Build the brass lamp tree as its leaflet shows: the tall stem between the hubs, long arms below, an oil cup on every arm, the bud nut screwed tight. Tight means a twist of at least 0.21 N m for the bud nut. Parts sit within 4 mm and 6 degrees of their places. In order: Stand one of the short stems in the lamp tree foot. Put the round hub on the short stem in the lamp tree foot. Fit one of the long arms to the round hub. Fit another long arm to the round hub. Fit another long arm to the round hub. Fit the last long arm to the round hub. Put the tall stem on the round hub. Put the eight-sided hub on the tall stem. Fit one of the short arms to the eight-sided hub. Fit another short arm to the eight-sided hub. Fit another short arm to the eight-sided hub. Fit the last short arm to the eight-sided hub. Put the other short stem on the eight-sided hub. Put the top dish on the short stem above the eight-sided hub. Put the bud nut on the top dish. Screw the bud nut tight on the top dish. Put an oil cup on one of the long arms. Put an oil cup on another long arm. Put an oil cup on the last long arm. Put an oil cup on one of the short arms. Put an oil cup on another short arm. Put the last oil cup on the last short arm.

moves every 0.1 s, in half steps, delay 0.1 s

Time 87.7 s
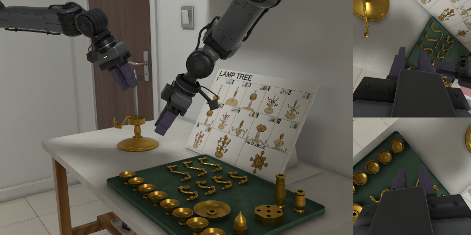C514 R489577515452587513493481598027e544482442 L466550549545589509577467445028e355496570

R524522491499480475500 L504488480
R524524491499480477500 L502494492499500497504
R523524493499480477500
R522522490499480477500 L500500500
R524522489499480477500
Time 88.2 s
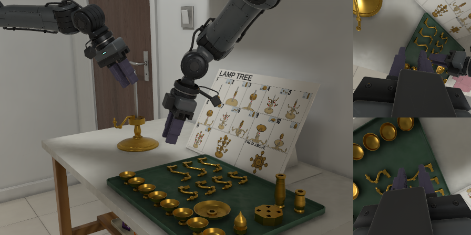C514 R495584512471596505470486594027e544483447 L467548547547588508576465446032e354495570

R526522491499480475500 L501500498500500500497
R523522493499480475500
R523522493499480477500
R523526493500482479500
R521532494502484482500
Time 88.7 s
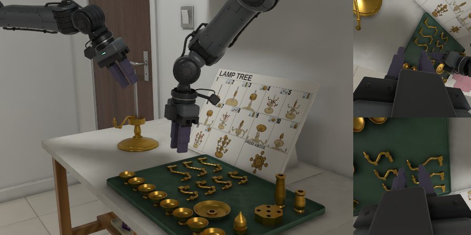C514 R501590510491600501452495587027e543484451 L467548547547588508576465446031e354495570

R512546495500488485500
R507556498499494491500
R503554499
R501548498
R501538498
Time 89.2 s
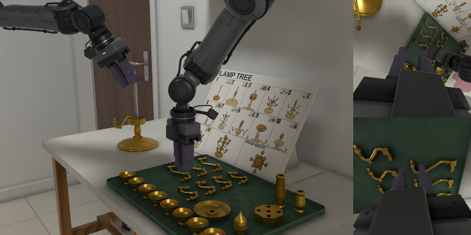C514 R504603509500600500445500584027e539488454 L467548547547588508576465446029e354495570

R500528500
R502522501
R502520501
R497516501
R498510499
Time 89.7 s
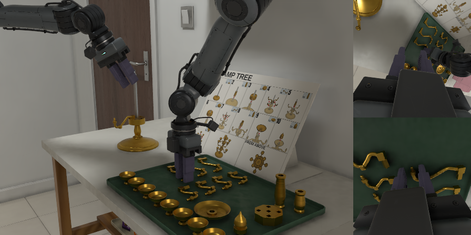C514 R504611509500600500445500584027e536491457 L467548547547588508576465446029e354495570

R500506500
hold
hold
hold
R500500500501500498473
hold
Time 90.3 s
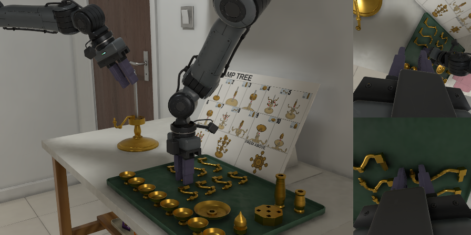C514 R504612509500600501445500584027e535491457 L467548547547588508576465446029e354495570

hold
hold
hold
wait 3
R500498500
R500496500
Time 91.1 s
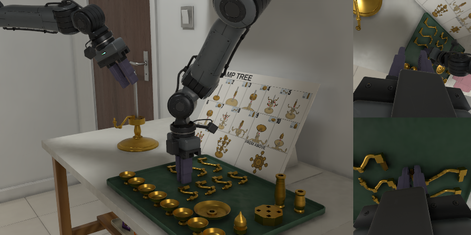C514 R504612509501600501445500584011e535491457 L467548547547588508576465446029e354495570

R502486501
R502476501
R502464501
R499454502501500503500
R495452503500504506500
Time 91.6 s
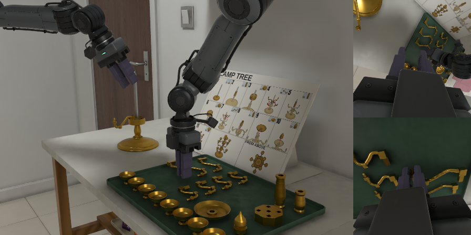C514 R504605509500600501445499584011e538489454 L467548547547588508576465446029e354495570

R489458503499508510500
R482466505499514516500
R479472508500516521500
R477474507501518523500e509490490
R476474509501520523500
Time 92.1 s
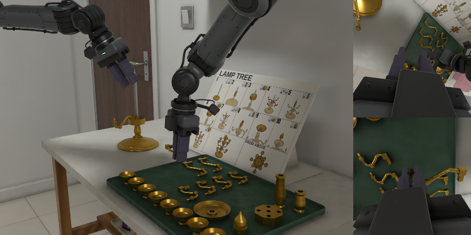C514 R500595510489599501454494588011e540487451 L467548547547588508576465446029e354495570

R476474509501520523500
R474476509501520523500
R476476509501520523500
R476474509501520523500
R476472509501520523500
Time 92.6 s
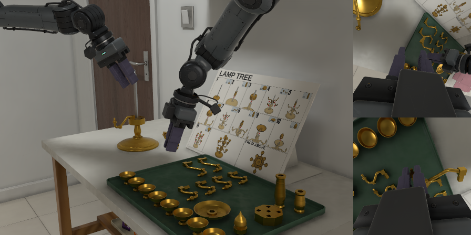C514 R494588513468594507474484595011e542485447 L467548547547588508576465446029e354495570

R476472509501520523500
R476472511501518525500
R476474511501518525500
R478474510499520523500
R478472510499520523500
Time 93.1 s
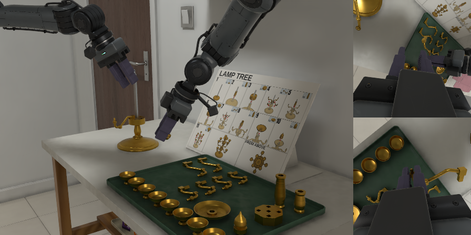C514 R487581516449585515497481598011e542484443 L467548547547588508576465446029e354495570

R478470510501520523500
R478470510501520523500
R478472510501520523500
R477472512501520523500
R477472512501520523500
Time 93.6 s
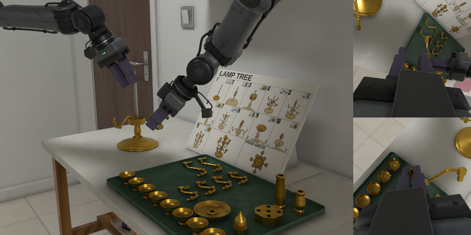C514 R481573519435572526520483596011e540485436 L467548547547588508576465446029e354495570

R478472510501518523500
R481470513501520523500
R479470512501520523500
R478472510501520523500
R480472511501520523500
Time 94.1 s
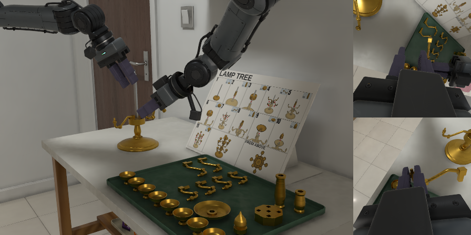C514 R475564522427554541543490590011e536486429 L467548547547588508576465446029e354495570

R481472513501518523500
R479476514502518521500
R474484517501514517500
R471494518501510511500
R468506523500506506500
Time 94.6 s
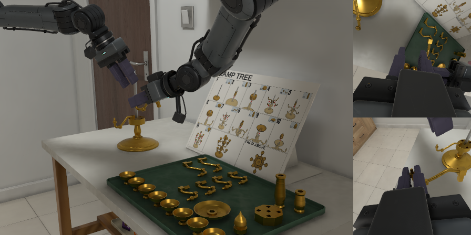C514 R469558526425539553558499582011e531489425 L467548546547588508576465446029e354495570

R465514525
R470514522
R478510516
R489506509
hold
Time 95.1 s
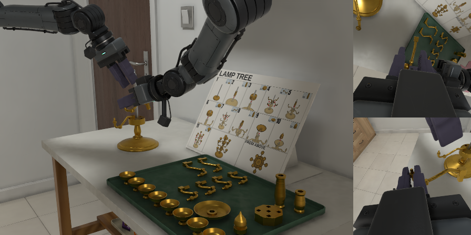C514 R461561532425538555559500581011e527493429 L467548547547588508576465446029e354495570

R499500502
R500500500
hold
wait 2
L502502501
L506508502
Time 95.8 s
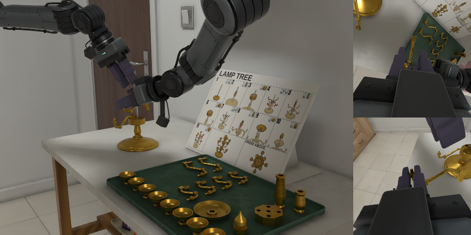C514 R461561532425538555559500581011e527494430 L467548547547588508576465446029e354495570

L510516501
L515524500
L518528502
L520532502501500498500
R500500500502500501500 L520534502
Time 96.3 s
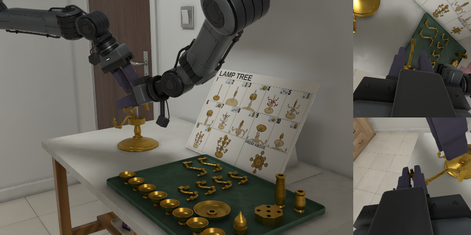C514 R461561532425538555559500581011e527494430 L470554547547588508576465446029e357497570

L518532502
L518530502500498500500e521508500
L515524500
L512518502
L506510502
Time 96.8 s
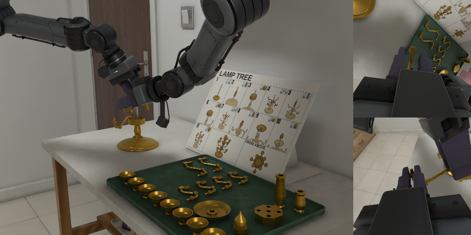C514 R461561532425538555559500581011e527494430 L475562547547588509576464446029e363499570

L502504501
hold
hold
hold
L500500500500500500471
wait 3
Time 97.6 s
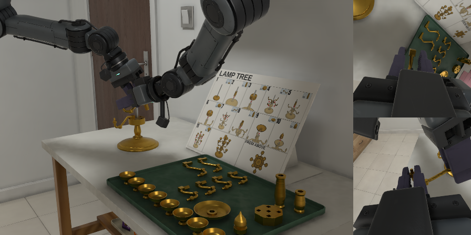C514 R461561532425538555559500581011e527494430 L476564547547588509576464446029e364500569

hold
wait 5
R500500500500500500516
hold
hold
hold
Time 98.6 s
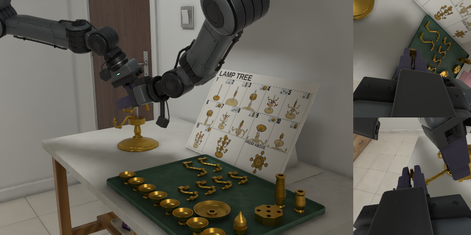C514 R461561532425538555559500581012e527494430 L476564547547588509576464446011e364500569

hold
hold
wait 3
R505498497
R513494492
R519490485
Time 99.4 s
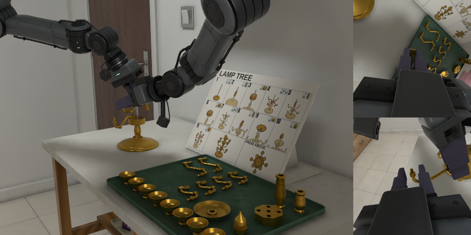C514 R461561532425538555559500581027e527494430 L476564548547588509576464446011e364500569

R530484478
R538480472
R543478469
R541480469
R533484475 L501500503500498500500
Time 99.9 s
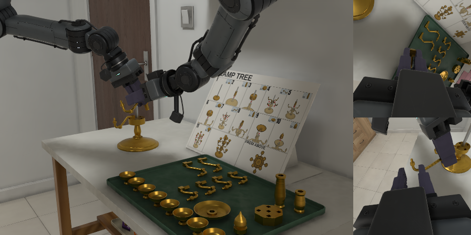C514 R472555524426538555559500580027e533486422 L476564547547588509576464446011e364500569

R524488484 L503500505501496503500
R513494492 L503500509502490507500
R508498496 L505502516503484511500
L506504521504480514500
L507504523505478516500
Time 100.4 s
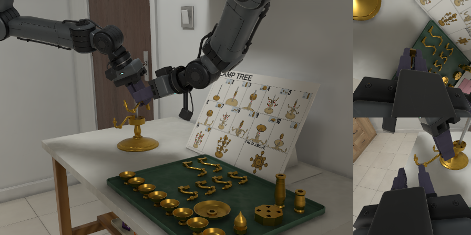C514 R476553521425538555559500581027e535483419 L477564551539591516584471455011e368502567

L507504525507476517500
L509502526507476517500
L507502523505476516500
L506502523505476516500
L506502523507476517500
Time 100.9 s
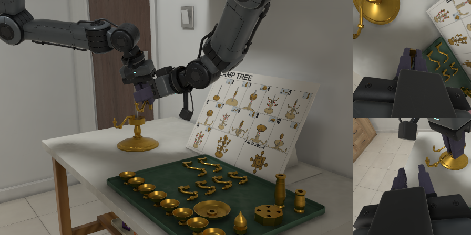C514 R476553521425538555559500581027e535483420 L479565557521594527595486472011e378505566

L507502523505476516500
L507502523503474516500
L505502525505474512500
L502502528504474508500
L497504529501472504500
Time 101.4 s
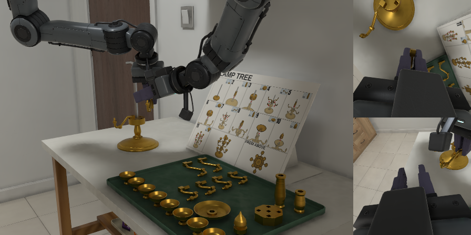C514 R476553521425538555559500581027e535483419 L481566564501594534600501496011e390506565

L497504529499470502500
L498504527500470500500
L497504529500470500500
L497504529500470500500
L498504527500470500500
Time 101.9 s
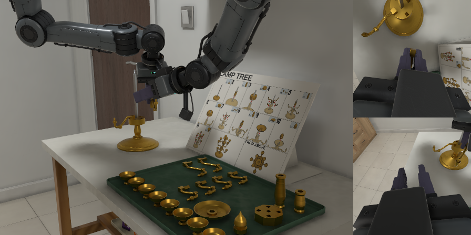C514 R476553521425538555559500581027e535483420 L480567573489594532596502528011e396506563

L498504527500470500500
L496504526500470500500
L495504522500472500500
L496504520500470500500
L494504519502470501500
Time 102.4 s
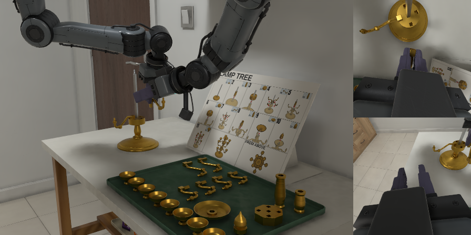C514 R476553521425538555559500581027e535483420 L479569579481594528586502552011e399506562

L497502518502470501500
L495502515500470500500
L495504515500470500500
L493504517500472500500
L493506517500474500500
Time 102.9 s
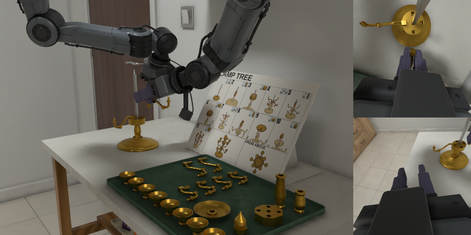C514 R476553521425538555559500581027e535483419 L477570583473594522567502574011e403506561

L490510518500476500500
L484516518500480500500
L480524517500488500500
L477530514
L479530512501498498500
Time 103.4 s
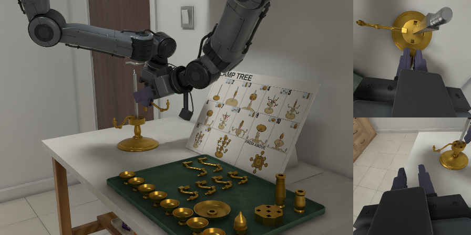C514 R476553521425538555559500581027e535483420 L472575588469594516552503585011e404507559

L486524510
L492518504500500500500
L497510501
hold
L502500501
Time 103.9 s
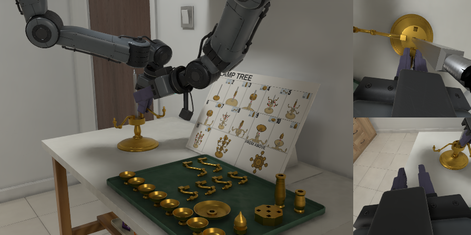C514 R476553521425538555559500581027e535483420 L470580590470594516552502585011e403507558

hold
hold
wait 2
L499500502
L497502503
L497502503
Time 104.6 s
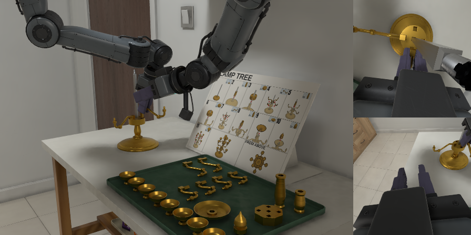C514 R476553521425538555559500581027e535483419 L470580590470594516552502585011e403507558

L497504501
L500504500
L500504500
L500504500
L500504500
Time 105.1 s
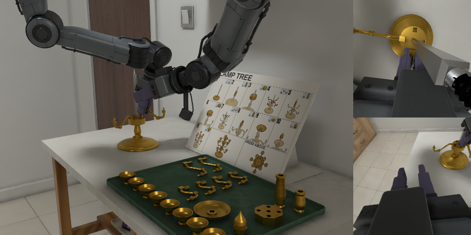C514 R476553521425538555559500581027e535483419 L470581590470594516552502585011e403507558

L500504500
L500504500
L500504500
L500504500
L500504500
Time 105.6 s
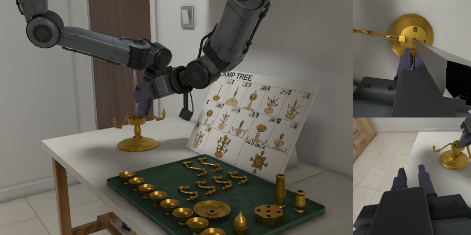C514 R476553521425538555559500581027e535483420 L470582590470594516552502585011e404507557

L500506500
hold
L500504500
L500504500
L500504500
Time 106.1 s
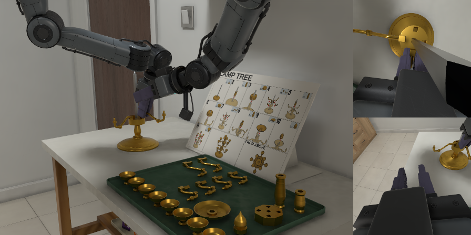C514 R476553521425538555559500581027e535483420 L470584590470594516552502585011e404507557

L500504500
L500504500
L500504500
L500504500
L500504500
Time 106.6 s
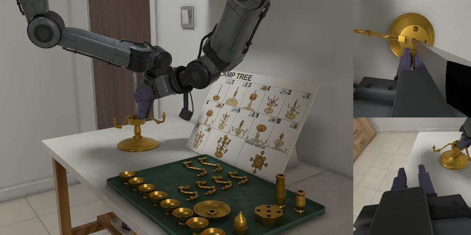C514 R476553521425538555559500581027e535483420 L470585590470594516552502585011e405507556

L500504500
L500504500
L500506500
L500500500
hold
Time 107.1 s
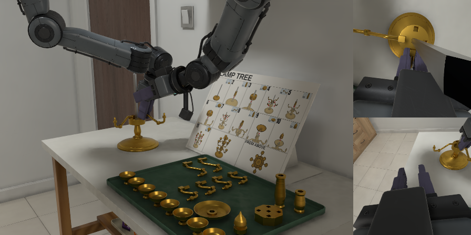C514 R476553521425538555559500581027e535483420 L470585590469594516552502585011e405507556

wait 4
L500500500500500500514
L500500500500500500510
hold
hold
hold
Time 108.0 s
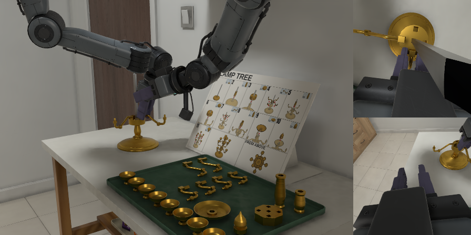C514 R476553521425538555559500581027e535483420 L470585590469594516552502585021e405507556

hold
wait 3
R502502501501498498500 L500496500
R506506500500494494500 L501490498
R511512497499490489500 L503482499
R516518497499486483500 L505472497
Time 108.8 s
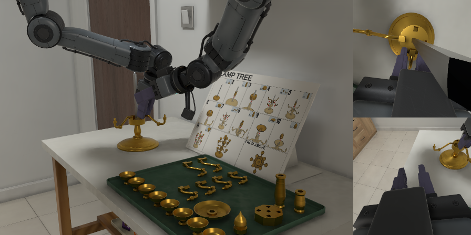C514 R477555521425541552556498583027e536483421 L470583590470594516552502585021e404507557

R520522498500484479500 L506464495500502500500
R521524498501482477500 L505466491501508498500
R523526494499480477500 L502470486501514496500
R525526495499480477500 L500476481499520496500
R524526497499480477500 L498480479500526494504
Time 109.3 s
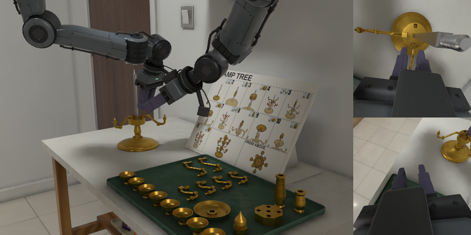C514 R482561520427556540541488591027e539482427 L471575587473594519559500581021e400507559

R524528497499480475500 L497482476502528492500
R525528495499478475500 L498484474502530492500
R526526496499480477500 L498484474500530494500
R526526498499480477500 L495484475500530494500
R526524498499480475500 L497484476500528492500
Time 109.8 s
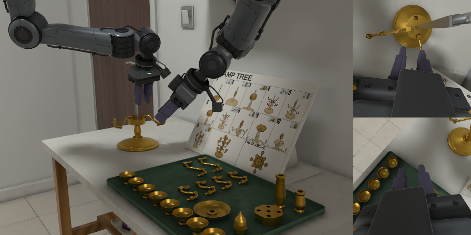C514 R490569519436573525516482597027e543481436 L471569580488596526581494559025e388507561

R526524498499480475500 L498484474500528492500
R528524496499480477500 L498484474502530492500
R528526496499480477500 L496484474502530492500
R528524498499480475500 L498482474500530492500
R526524498499480475500 L498482472500530492500
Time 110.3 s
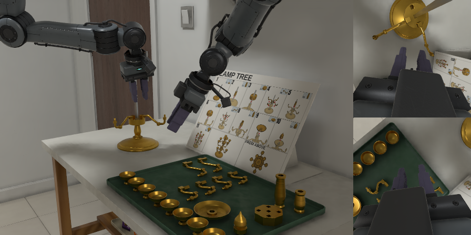C514 R497576518452587513492481598027e545481444 L470564573503596529593487534025e378506562

R528524496499480477500 L498484472502530492500
R528524498499480477500 L499484475502528492500
R527524500499480475500 L498482474500528492500
R528524498499480475500 L496482472500530492504
R528524496499480477500 L497484470500530492500
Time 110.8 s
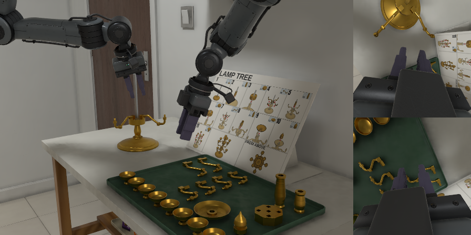C514 R505583517471596505470486594027e545481450 L469560565519594527598479506025e369504563

R530522499499482477500 L498484472500530492500
R530522499499480475500 L498482472502530492500
R528524498501480475500 L496482472502530492500
R525528499500482479500 L496482474500530492500
R522532496500484481500 L495484469500528494500e467492485
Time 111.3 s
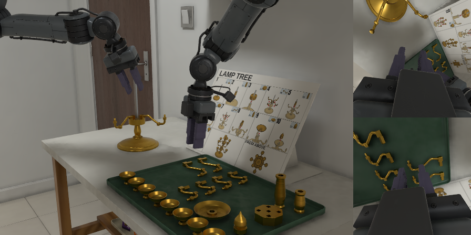C514 R512589517491600502452494587027e544482454 L469555558532592522594472480029e362502562

R517544499500490485500 L494482471502528492500
R512554502500494492500 L498482474502530492500
R504554501499496496500 L497484470500530494500
R501548498 L497484470500528492500
R500538500 L496488478500522494500
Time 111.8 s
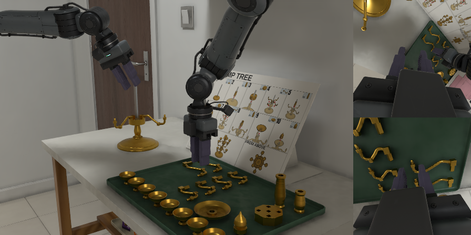C514 R516604516500600500445500583027e539487460 L467550549544589511581466452029e353499558

R499528502 L498490485501516496500
R501522498 L501494490501508498500
R500520500 L501498498501504498500
R499516502
R500512500
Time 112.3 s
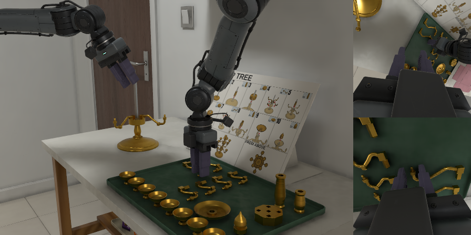C514 R516610517500600500445500583027e537489461 L467548547547588508576465445029e351499557

R500508500 L501500498
hold
hold
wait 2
R502500501500500500473
hold
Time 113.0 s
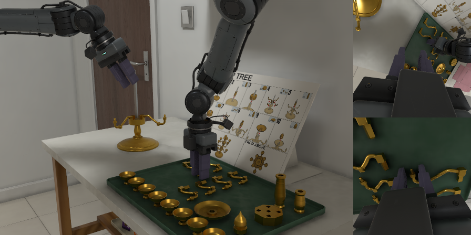C514 R515611517500600500445500583027e536490462 L467548547547588508576465445029e351499557

R500500500
hold
hold
hold
hold
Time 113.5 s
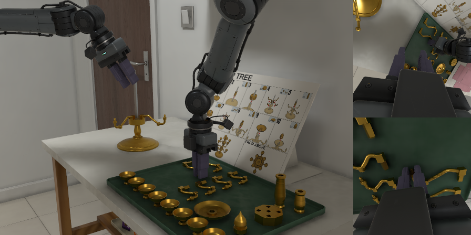C514 R516611517500600500445500583011e536490462 L467548547547588508576465445029e351499557

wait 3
R500498500
R500496500
R500486500
R500474500
R503464499
R500456500501502503500
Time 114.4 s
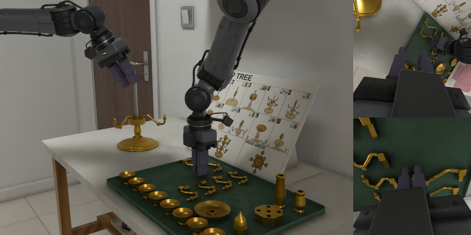C514 R515608517500600501445500583011e537489461 L467548547547588508576464445029e351499557

R491454501500506506500
R487458502499508510500
R480466502500512515500
R472472502500516519500
R468474503501520523500
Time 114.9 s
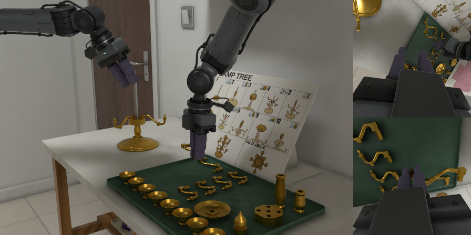C514 R512596517491600501452495588011e542485456 L467548547547588508576464445029e351499557

R467474504501520525500
R467474504501518523500
R469474505501520523500
R469474505501520523500
R467474504501520523500
